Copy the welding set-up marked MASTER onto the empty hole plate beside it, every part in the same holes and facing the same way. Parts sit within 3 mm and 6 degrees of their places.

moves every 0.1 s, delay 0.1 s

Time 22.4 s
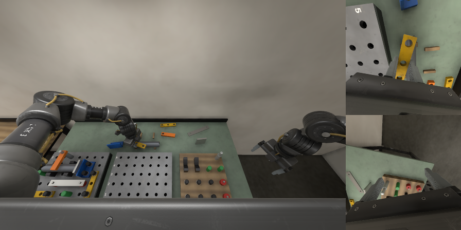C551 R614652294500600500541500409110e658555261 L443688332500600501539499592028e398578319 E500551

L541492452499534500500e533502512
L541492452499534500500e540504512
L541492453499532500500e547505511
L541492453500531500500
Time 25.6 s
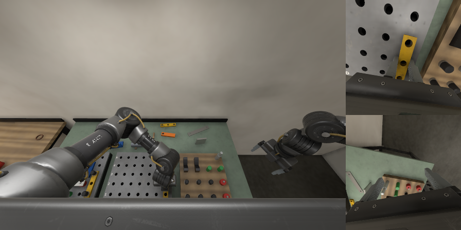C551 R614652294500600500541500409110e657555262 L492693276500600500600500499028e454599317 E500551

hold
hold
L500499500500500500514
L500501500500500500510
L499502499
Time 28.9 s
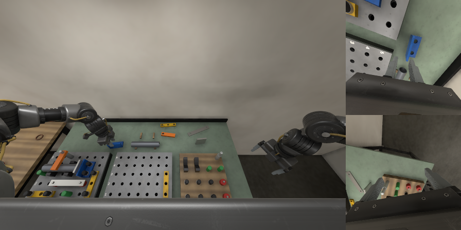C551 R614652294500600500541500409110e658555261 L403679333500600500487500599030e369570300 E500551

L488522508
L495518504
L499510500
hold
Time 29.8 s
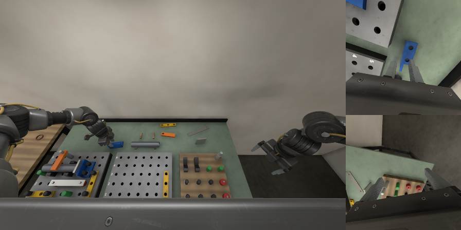C551 R614652294500600500541500409110e657555262 L398687336500600500487500599030e371575301 E500551

L500505500
L500510500
L500516500
L501520500
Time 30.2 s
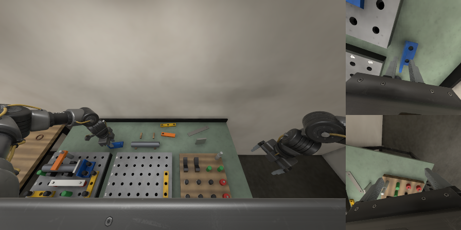C551 R614652294500600500541500409110e657555262 L398690336500600500486500599030e372577302 E500551

L501518501
L500512500
L500505500
hold
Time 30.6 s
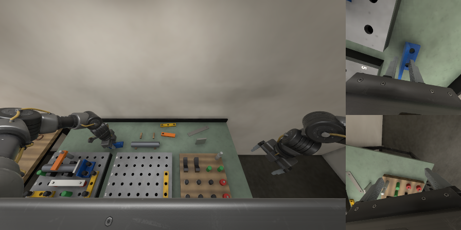C551 R614652294500600500541500409110e658555261 L399697336500600500486500599030e375582302 E500551

hold
L500500500500500500470
hold
hold
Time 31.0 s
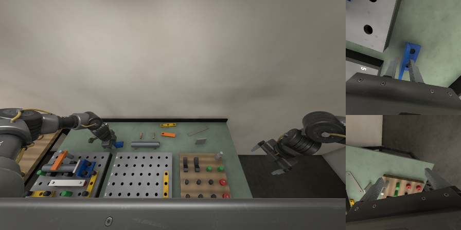C551 R614652294500600500541500409110e658555262 L399697336500600500486500599030e375582302 E500551

hold
hold
hold
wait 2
L500492500
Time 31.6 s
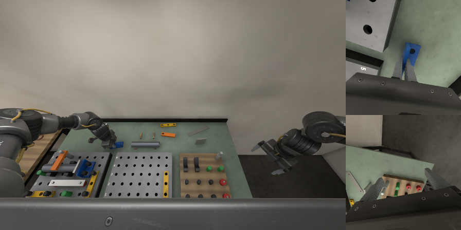C551 R614652294500600500541500409110e658555262 L399697336500600500487500599008e375582302 E500551

L501483499
L510473496
L520466489500502500500
L532469483500513500500e499482505
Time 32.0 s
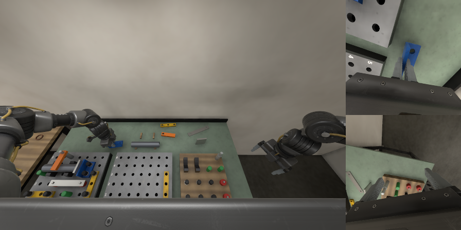C551 R615652294500600500541500409110e658555261 L402690334500600500487500599008e373578301 E500551

L542476478500525500500e507486511
L549484474500534500500e515493516
L554487472500539500500e522497520
L555488471500541499500e528500522
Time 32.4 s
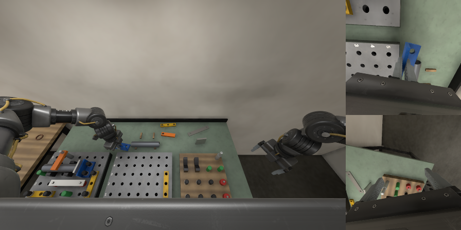C551 R615652294500600500541500409110e658555261 L419681325499600500526500597008e375572305 E500551

L555488470500542499500e535500525
L555488470499543500500e542501528
L554488470499542500500e550501528
L554489471500541499500e555502525
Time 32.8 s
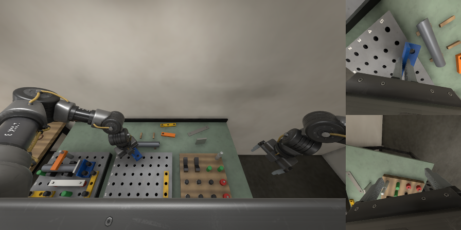C551 R615652294500600500541500409110e658555261 L443676312499600500578501562008e390573316 E500551

L551490473500538499500
L543492476500534500500
L535495480500529500500
L528499484500518500500
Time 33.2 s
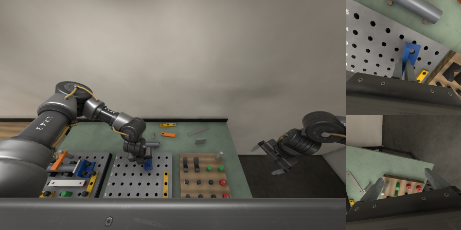C551 R614652294500600500541500409110e657555261 L463673301499600500599501512008e413574325 E500551

L525503486499509499500
L521511488
L516516491
L508517495
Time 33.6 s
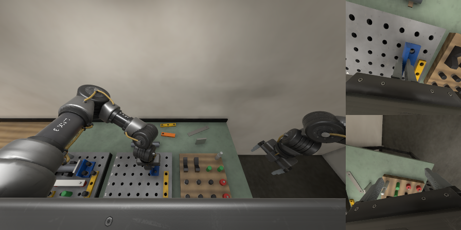C551 R614652294500600500541500409110e657555261 L473677295500600499600500499008e427579327 E500551

L503513498
L500506500
hold
L499498500
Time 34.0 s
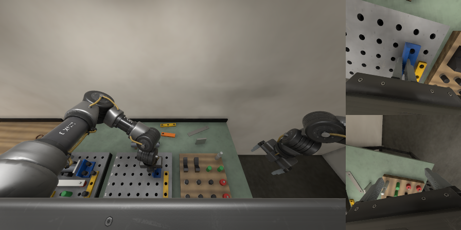C551 R614652294500600500541500409110e658555261 L474682295500600499600500499008e429585325 E500551

hold
hold
hold
L500501499501501500500e504499501
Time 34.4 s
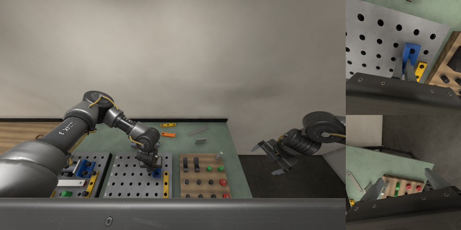C551 R614652294500600500541500409110e657555261 L474682295500600500600500499008e429585325 E500551

L500503500
L500503500
L500503500
L500503499
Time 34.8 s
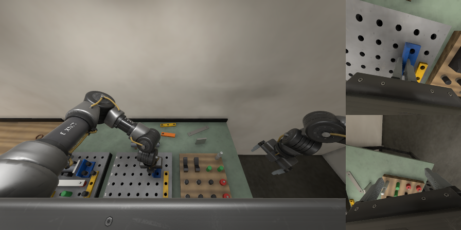C551 R614652294500600500541500409110e657555261 L474684295500600500600500498008e430585325 E500551

L500503500
hold
hold
hold
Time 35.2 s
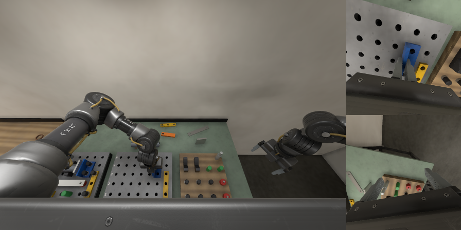C551 R614652294500600500541500409110e658555262 L474685295500600500600500499008e429586325 E500551

L500498500
hold
hold
hold
L500500500500500500514
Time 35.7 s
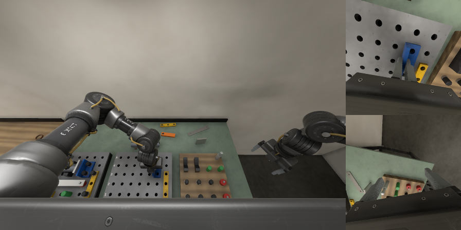C551 R614652294500600500541500409110e658555261 L474684295500600500600500499008e430586325 E500551

L500501500500500500510
L499503499
hold
hold
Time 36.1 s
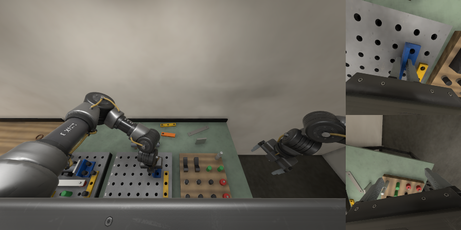C551 R614652294500600500541500409110e658555262 L474685295500600500600500499018e429586325 E500551

L500500500
L500499500
L500493500
L500485500
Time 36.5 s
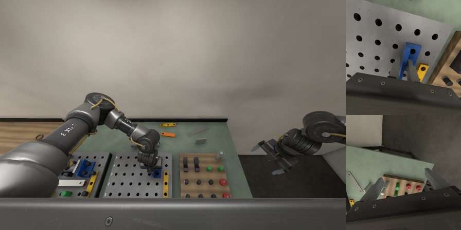C551 R614652294500600500541500409110e657555261 L474685295500600500600500499018e429586325 E500551

L499476500
L497469501500500500532
L489472508500498500500
L478482516500496500500
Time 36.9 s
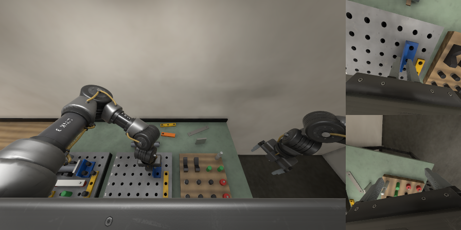C551 R614652294500600500541500409110e657555261 L473674295500600501600500499018e429579327 E500551

L465495524500490500500
L455505531499484500500e442490489
L449511536500480500500e439494483
L448512537500478500500e444497479
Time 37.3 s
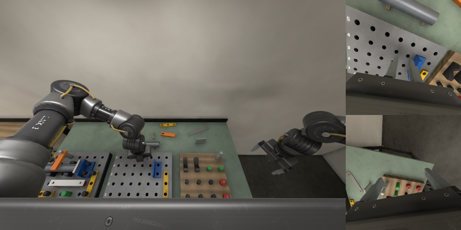C551 R614652294500600500541500409110e657555261 L458673307500600500599500517035e411573325 E500551

L448513536500478500500e450497478
L450512536500480500500
L456511531501484500500
L462509527501488500500
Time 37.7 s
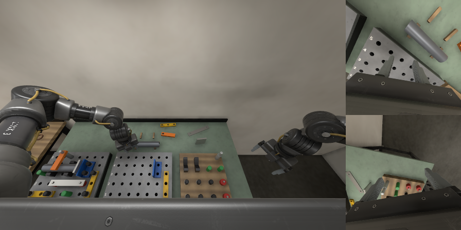C551 R614652294500600500541500409110e658555261 L436678323500600500589500546050e390571316 E500551

L472506519500492500500
L483504512500496500500
L492502506501498500500
hold
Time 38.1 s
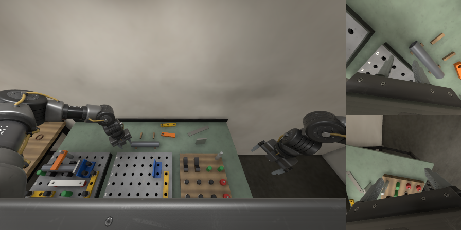C551 R615652294500600500541500409110e658555261 L426681330500600500584500555050e383571312 E500551

hold
hold
hold
B500500494
B500500482
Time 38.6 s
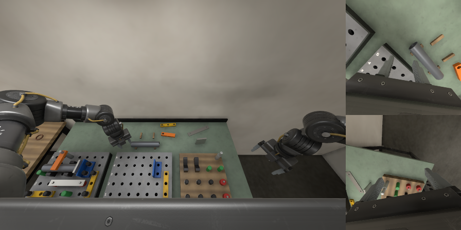C551 R614652294500600500541500409110e658555261 L425681330500600501583500555050e382572311 E500551

B501500467
R502500499 L502499500 B501500454
R502501499 L503499501 B501500442
R502501499 B502500434
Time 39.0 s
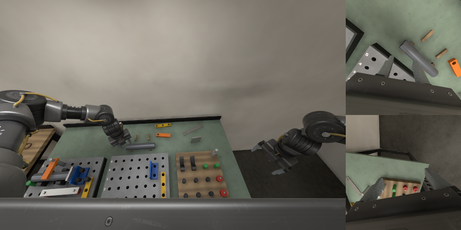C551 R615652294500600500541500409110e658555261 L426681330500600501583499555050e383572311 E500551

R501500498 L501500500 B502500429
B502500427
B502500428
B502500433
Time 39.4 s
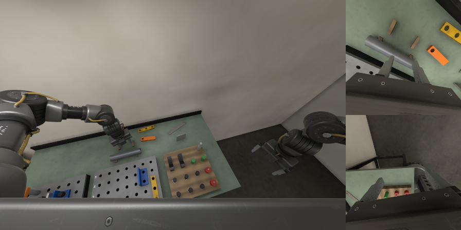C551 R615652294500600500541500409110e658555261 L426681330500600501583500555050e382572311 E500551

B501500441
B501500452
R499499500 B501500465
R498499501 L498500499 B501500479
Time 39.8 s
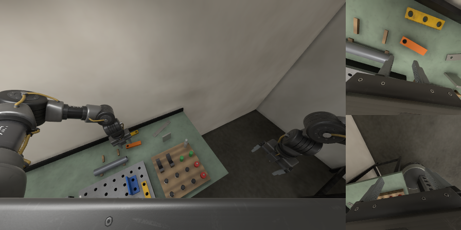C551 R614652294500600500541500409110e657555261 L426681330500600501583500555050e382572312 E500551

hold
R498500501 L497500500
hold
hold
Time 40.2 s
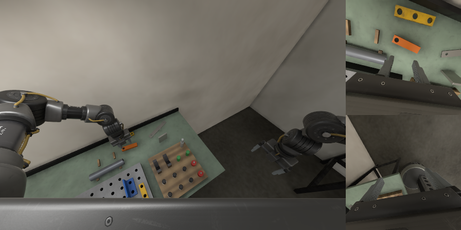C551 R614652294500600500541500409110e658555261 L425681330500600501583500555050e382572311 E500551

hold
L498501505502500501500
L493503512504500503500
L488505521509500507500
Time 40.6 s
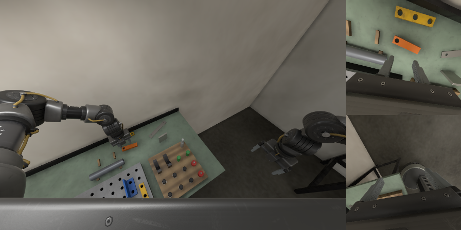C551 R614652294500600500541500409110e657555261 L425681331500600502583499555050e382572311 E500551

L485507528514500510500
L483507531518500512500
L482506533521500513500
L483505533521501514500e507519499
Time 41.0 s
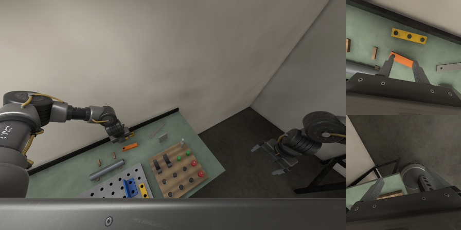C551 R614652294500600500541500409110e658555261 L419684342487597520583500555050e385574313 E500551

L483506530519501513500
L486508525515500510500
L489511520510500506500
L494513513505500503500
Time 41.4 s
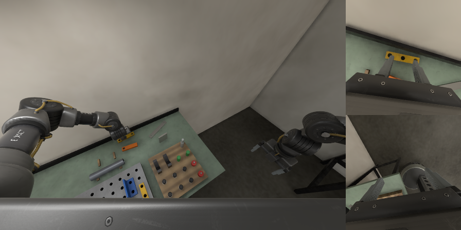C551 R614652294500600500541500409110e658555261 L412687355471585544584500555050e389581313 E500551

L498513505
L500508500e500509497
hold
hold
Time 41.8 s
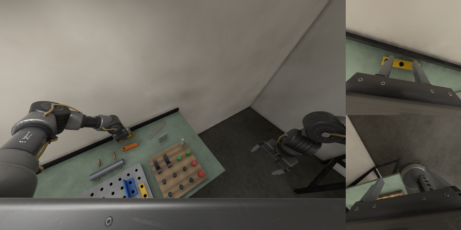C551 R614652294500600500541500409110e657555261 L410691358468582548584500555050e390585312 E500551

L499500500
hold
hold
hold
